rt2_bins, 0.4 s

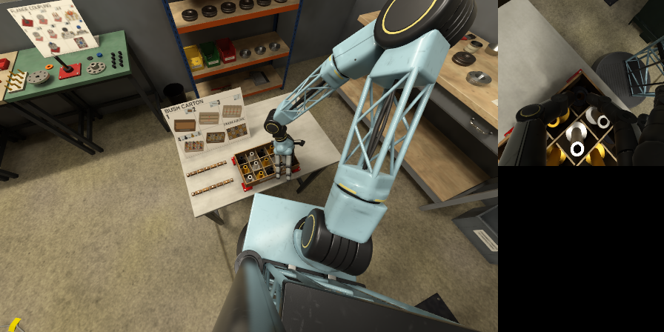R 455 86 75, -13 -45 -88, -98 18 5, 18, tips 0 -22 175, 30 125 157, 0 18 177, -30 119 162. Base. Head 13 65. Camera 0 217 887, 42 9 -90, 22 -98 0

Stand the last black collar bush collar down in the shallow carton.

0 128 127 127 128 128 128 222 128 119 131 128 128 128 128 141 133 128 125 131 128 128 128 128 128
